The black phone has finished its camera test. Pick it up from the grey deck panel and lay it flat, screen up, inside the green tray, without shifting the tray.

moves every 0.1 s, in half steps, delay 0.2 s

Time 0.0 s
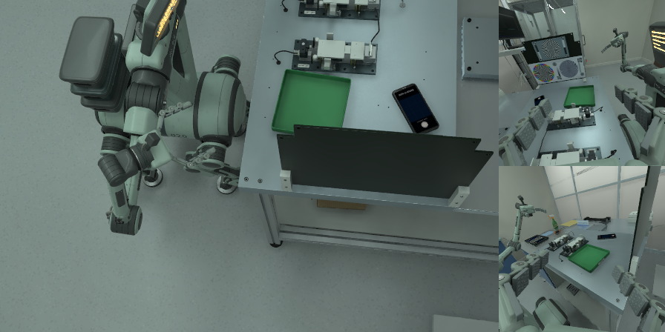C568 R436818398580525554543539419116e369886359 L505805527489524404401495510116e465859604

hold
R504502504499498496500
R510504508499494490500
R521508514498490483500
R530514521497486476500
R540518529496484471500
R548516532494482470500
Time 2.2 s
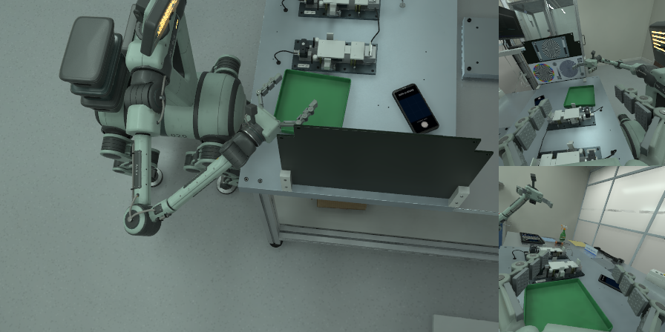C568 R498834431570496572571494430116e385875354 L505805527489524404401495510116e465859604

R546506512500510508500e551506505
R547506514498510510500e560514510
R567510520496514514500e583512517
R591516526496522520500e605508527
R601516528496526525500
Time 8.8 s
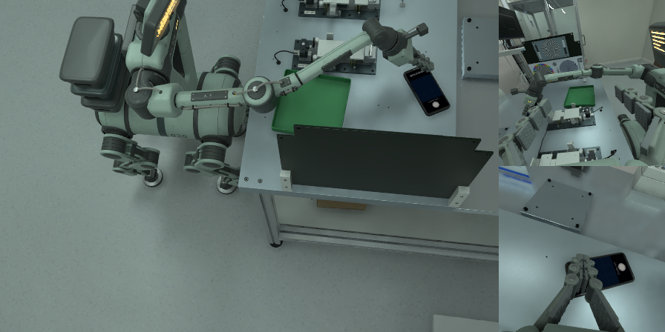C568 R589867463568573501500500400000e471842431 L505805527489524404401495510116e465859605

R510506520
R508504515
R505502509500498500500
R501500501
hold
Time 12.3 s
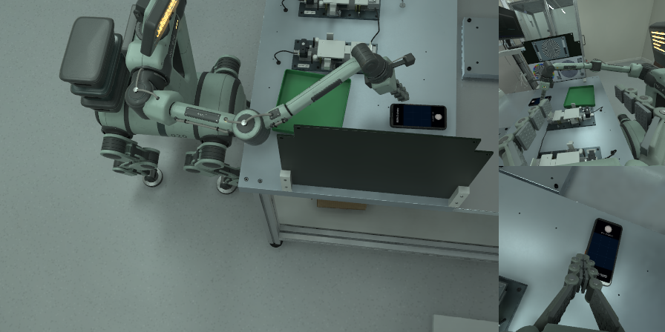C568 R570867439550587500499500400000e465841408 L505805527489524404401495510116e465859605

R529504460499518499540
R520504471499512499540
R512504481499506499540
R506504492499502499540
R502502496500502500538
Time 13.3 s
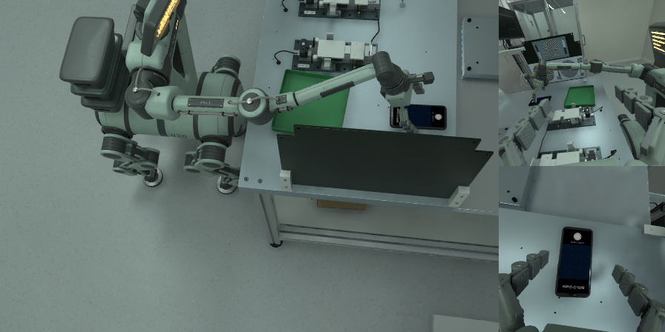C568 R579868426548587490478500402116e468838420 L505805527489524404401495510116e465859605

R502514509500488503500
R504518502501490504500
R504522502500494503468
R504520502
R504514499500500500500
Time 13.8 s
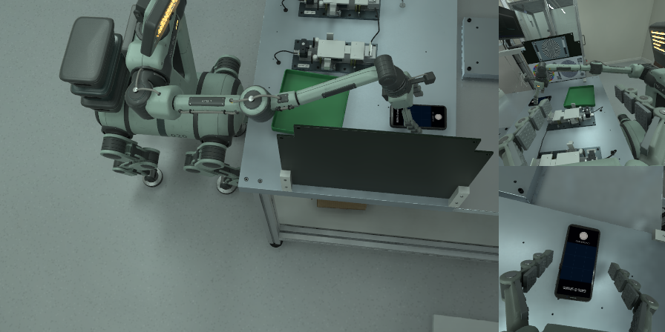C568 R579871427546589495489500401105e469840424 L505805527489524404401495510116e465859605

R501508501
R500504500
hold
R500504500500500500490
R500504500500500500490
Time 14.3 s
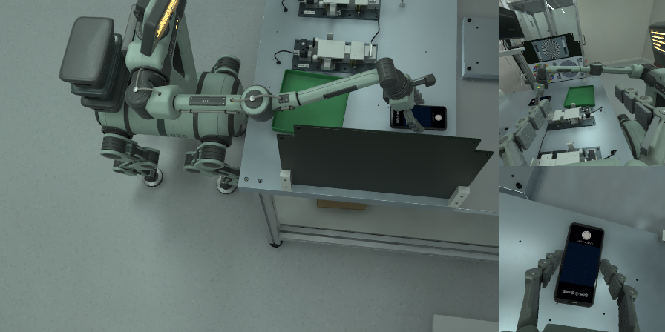C568 R580874427546589495490500401076e470841424 L505805527489524404401495510116e465859605

R500504500501500501490
hold
R500502500
R500496500
R499486501
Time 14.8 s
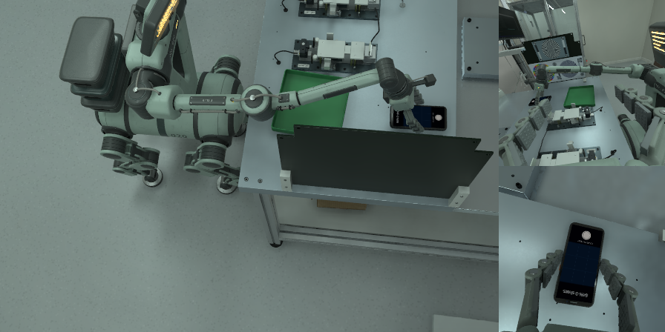C568 R580874427546589495490500401076e470841424 L505805527489524404401495510116e465859605

R494470503
R490460504
R483458505
R479466503
R479476500
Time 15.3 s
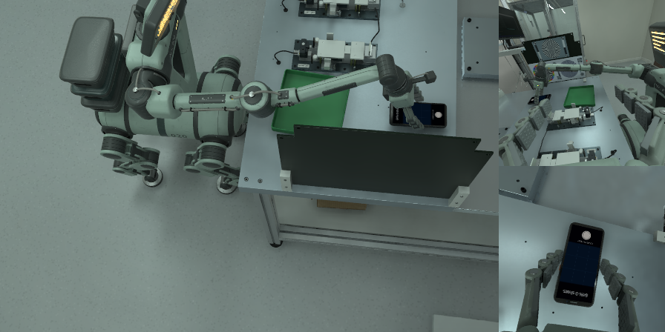C568 R579869428545589495490500401075e469838426 L505805527489524404401495510116e465859605

R482484500500500500500
hold
R497496500
hold
hold
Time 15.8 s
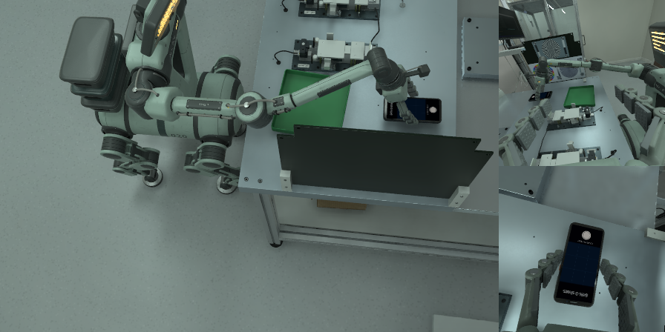C568 R574864428546589495490500401075e467837417 L505805527489524404401495510116e465859605

R484494503
R468492507
R449490506500502500500
R433490509501504501500
R416490514501504501500
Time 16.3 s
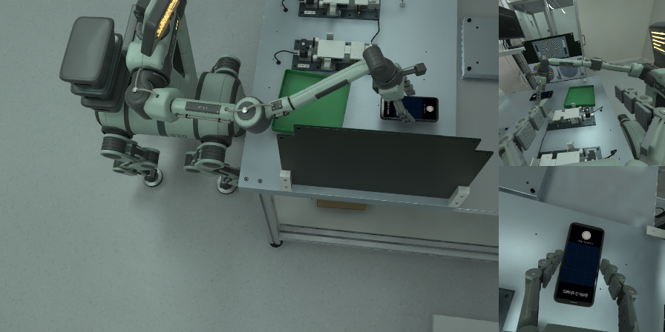C568 R571863429546589495489499401075e466837412 L505805527489524404401495510116e465859605

R403490518501504501500
R397490517501506501500
R396490516501508504500
R399494516501506504500
R404498516500506503500
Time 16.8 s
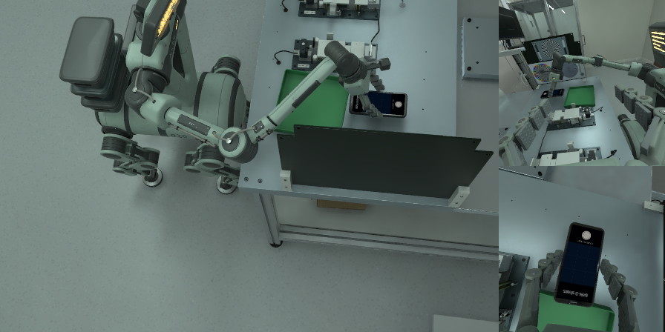C568 R548860433547588493485500401075e455838391 L505805527488524404401495511116e465859605

R411498515500506503500
R417496516500506503500
R423496513
R429500511501502501500
R436508510501502501500e474486477
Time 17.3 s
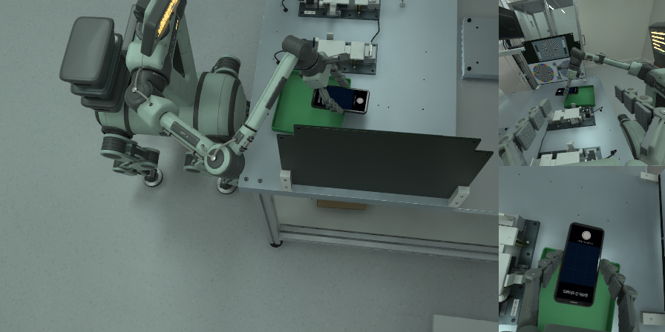C568 R523859438546588490479500402075e447838381 L505805527488524404401495511116e465859605

R444518507500502503500e474482480
R460528506e484498485
R476540506e492514488
R490540504
R494536500
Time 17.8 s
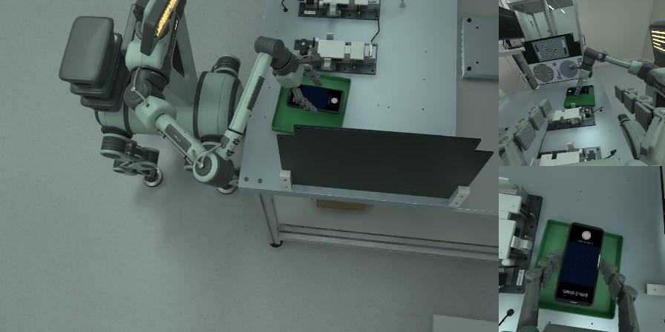C568 R507863440545588489477500403075e441837376 L505805527489524404401495510116e465858605

R497528500
R499522499
R500518500
R499512501
R499506501
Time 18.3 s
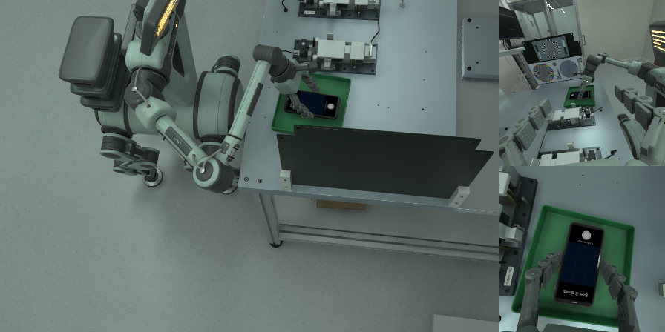C568 R505872440545589489477500403075e440841374 L505805527489524404401495510116e465858605

hold
hold
R500506500501500501517
hold
hold
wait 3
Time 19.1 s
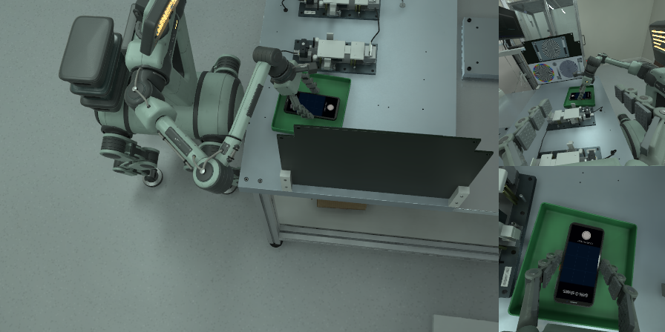C568 R505873440545589489477500403075e440842374 L505805527489524404401495510116e465858605

hold
hold
R500494500
R500482500
R500464500
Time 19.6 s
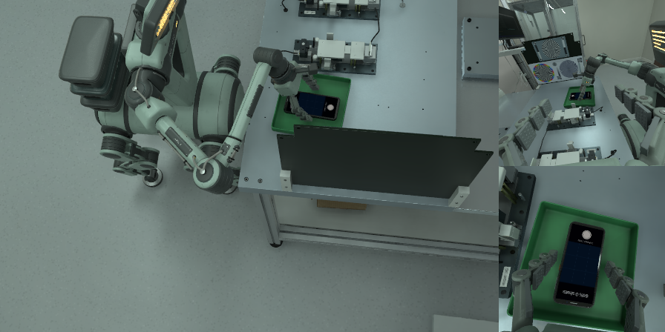C568 R505874440544589490477500403093e440842374 L505805527489524404401495510116e465858605

R499448499
R497436500499500499524
R493432501e497460511
R493440501500500500500e488452508
R494456500e487456506
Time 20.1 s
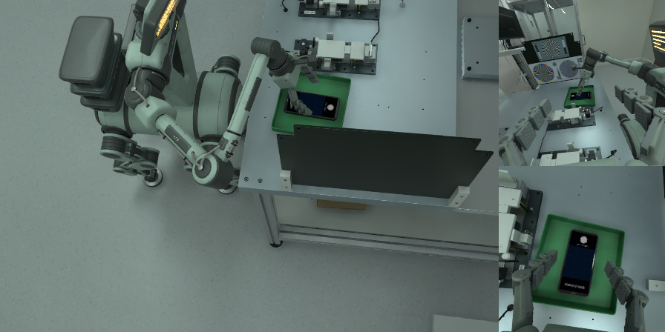C568 R504861440545589490478500403093e441837375 L505805527489524404401495510116e465858605

R496474501e494476505
R499490501
R500498500
hold
hold
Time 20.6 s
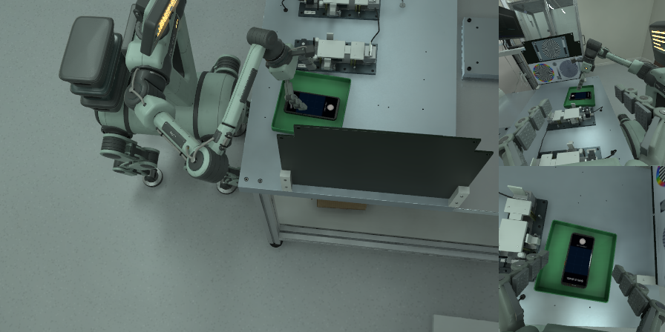C568 R503853441545589490478500403116e439829377 L505805527489524404401495510116e465858605

hold
hold
hold
hold
hold
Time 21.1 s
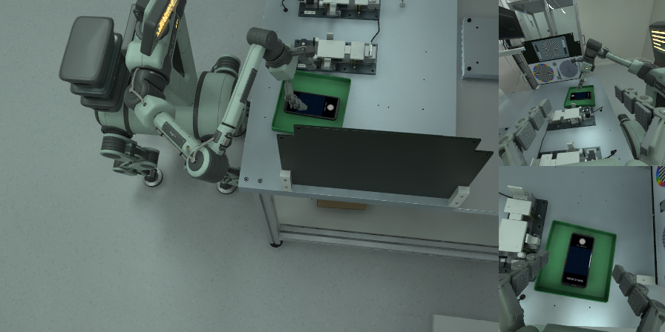C568 R503853440545589490478500403116e439829377 L505805527489524404401495510116e465858605

hold
hold
hold
hold
hold
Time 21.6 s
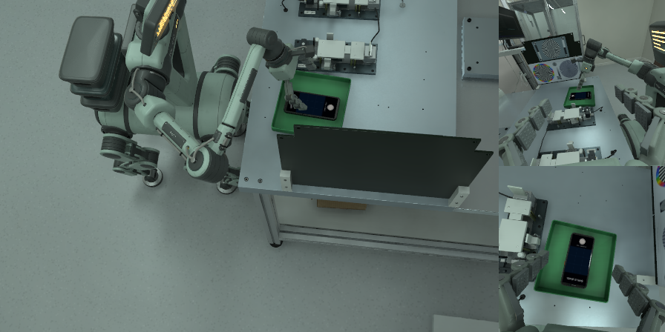C568 R503853440545589490478500403116e439829377 L505805527489524404401495510116e465858605

done
